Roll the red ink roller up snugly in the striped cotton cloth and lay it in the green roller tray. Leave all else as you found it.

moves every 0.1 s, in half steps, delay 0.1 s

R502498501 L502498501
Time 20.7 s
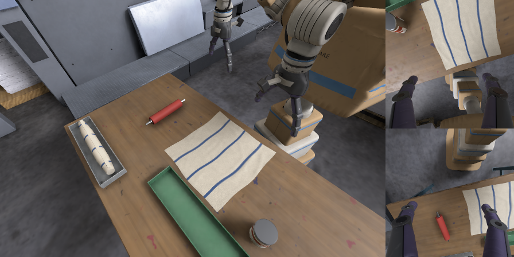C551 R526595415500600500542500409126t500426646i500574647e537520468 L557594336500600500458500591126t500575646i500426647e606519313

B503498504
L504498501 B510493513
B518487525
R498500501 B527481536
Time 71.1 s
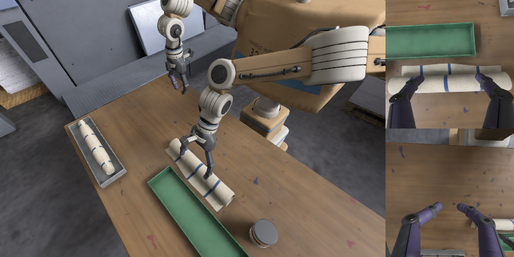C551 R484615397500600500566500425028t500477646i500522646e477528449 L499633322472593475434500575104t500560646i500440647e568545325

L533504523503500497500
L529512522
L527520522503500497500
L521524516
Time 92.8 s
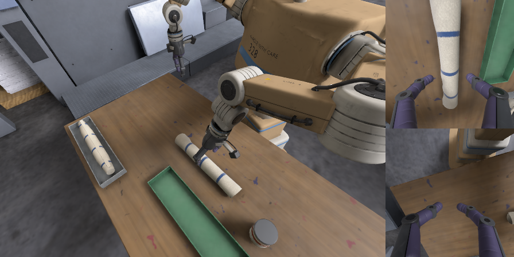C551 R483615429500600500540500408028t500477646i500522646e492528480 L509634328478597504426486435066t500541646i500459647e562550291

L498516499
L496520499
L498522499
L498522501
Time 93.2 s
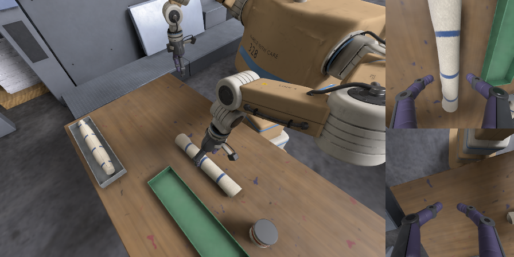C551 R482615429500600500540500408028t500477646i500522646e492528480 L508639328478597504426486435066t500541646i500459647e561553291

L496522501
L496520501
L498518501
hold
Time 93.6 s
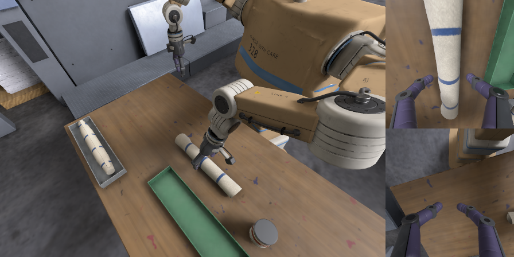C551 R483615429500600500540500408028t500477646i500522646e492528480 L507643328478597504426486435066t500541646i500459647e560556292

hold
hold
L502498501t500495500i500505500
hold
Lt500495500i500505500
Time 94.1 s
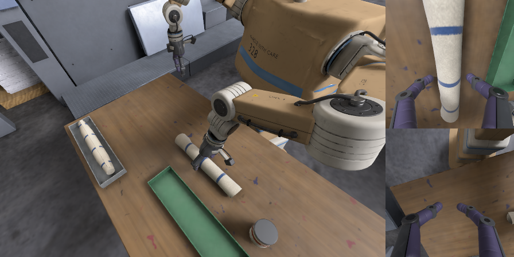C551 R483615429500600500540500408028t500477646i500522646e492528480 L507644328478597504426486435061t500539646i500461647e560556292

Lt500495500i500505500
Lt500495500i500505500
Lt500495500i500505500
Lt500495500i500505500
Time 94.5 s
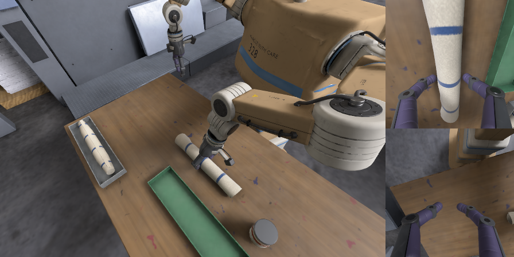C551 R483615429500600500540500408028t500477646i500522646e492528480 L507644328478597504426486435049t500533646i500467647e560556292

Lt500495500i500505500
Lt500495500i500506500
Lt500495500i500506500
Lt500495500
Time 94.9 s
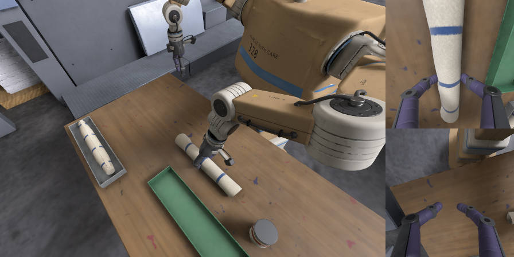C551 R483615429500600500540500408028t500477646i500522646e492528480 L507644328478597504426486435041t500528647i500471647e560556292

Lt500499499i500507499
L502498501t500493498i500511497
Lt500482494i500526491
Lt500472489i500539482
Lt500470488i500541480
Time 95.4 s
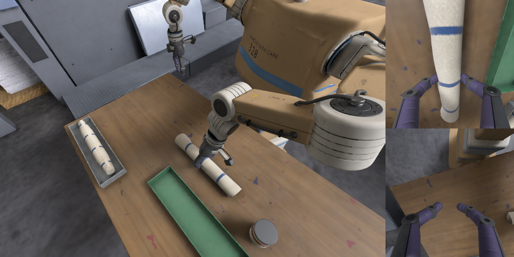C551 R483615429500600500540500408028t500477646i500522646e492528480 L506644328478597504426486435039t500528646i500472647e560556292

hold
hold
L501482498
L499468498
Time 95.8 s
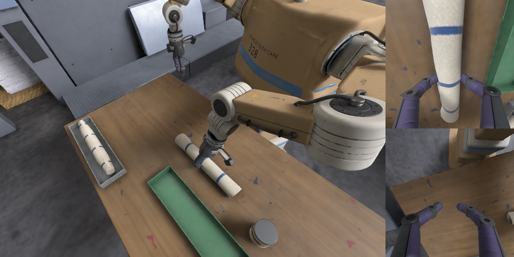C551 R483615429500600500540500408028t500477646i500522646e492528480 L506643327478597504426486435038t500527646i500472647e560556292

L495460495
L496460493
L494464490
L493472488501500498500
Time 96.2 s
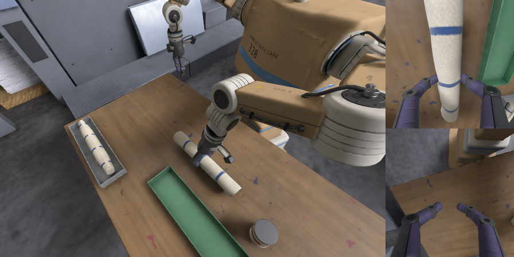C551 R483615429500600500540500408028t500477646i500522646e492528480 L505636326478597504426486435038t500527646i500472647e561552292

L491478481
L488480474502500499500
L487482465503500497500
L486484459
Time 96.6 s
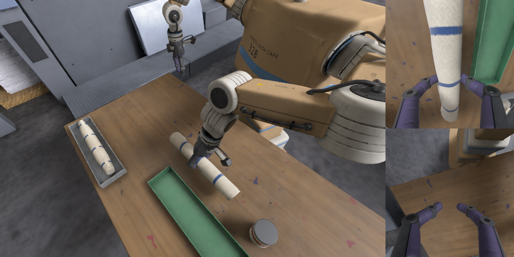C551 R483615429500600500540500408028t500477646i500522646e492528480 L502633320480598506425489434038t500527646i500472647e562550291

L485486455501500498500
L486486453502500499500
L488488451502500499500
L489490449502500499500
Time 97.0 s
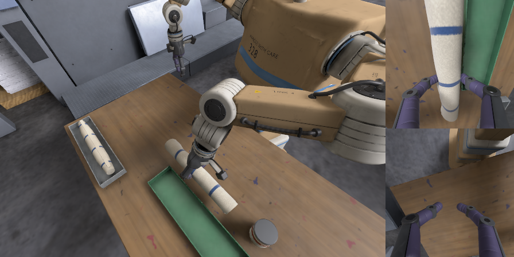C551 R483615429500600500540500408028t500477646i500522646e492528480 L499631310482598508425491434038t500527646i500472647e563550291

L491492450501500496500
L494494453501500496500
L496496455503500497500
L498496454
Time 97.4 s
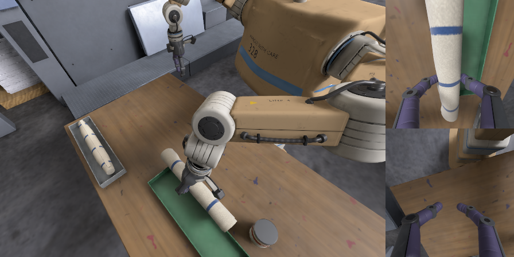C551 R483615429500600500540500408028t500477646i500522646e492528480 L497631299485598510425495434038t500527646i500472647e561550292

L498496454501500498500
L499498456501498496500
L500500461503498497500
L503500468502500499500
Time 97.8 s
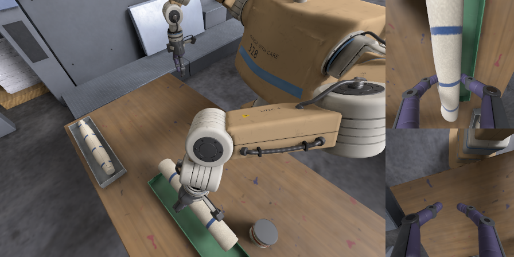C551 R483615429500600500540500408028t500477646i500522646e492528480 L496631289487598512425498434038t500527646i500472647e558551295

L503502472501500498500
L502506476501500498500
L503512482
L504516486
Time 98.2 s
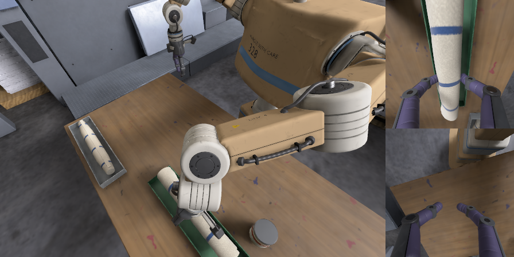C551 R483615429500600500540500408028t500477646i500522646e492528480 L496634284488598513425500434038t500527646i500472647e554554298

L506510493
L504500499
hold
hold
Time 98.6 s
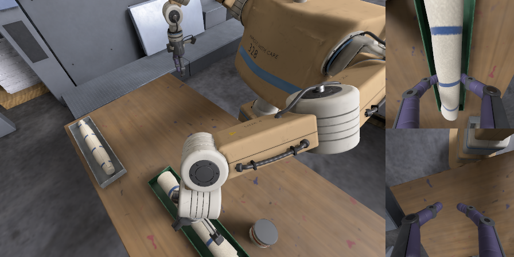C551 R483615429500600500540500408028t500477646i500522646e492528480 L496636282488598513425500434038t500527646i500472647e554556299

hold
hold
L507496506
L509496506
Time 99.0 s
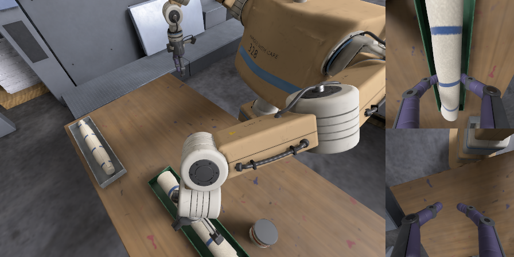C551 R483615429500600500540500408028t500477646i500522646e492528480 L496636282488598513425500434038t500527646i500472647e554555298

hold
hold
hold
L505500504
L505504504
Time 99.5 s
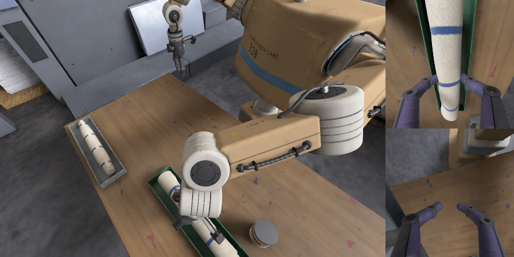C551 R483615429500600500540500408028t500477646i500522646e492528480 L496636283488598513425500434038t500527646i500472647e555555298

L503508503
L503510503
L503512503
L503510503
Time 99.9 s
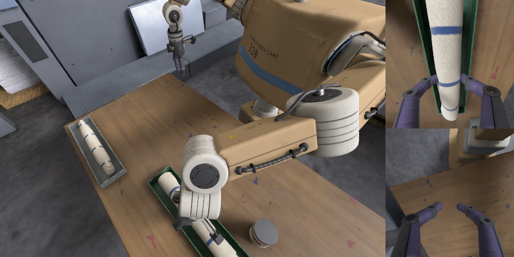C551 R483615429500600500540500408028t500477646i500522646e492528480 L496639283488598513425500434038t500527646i500472647e554558298

L503510503
L506510502
L506508502
L504506501
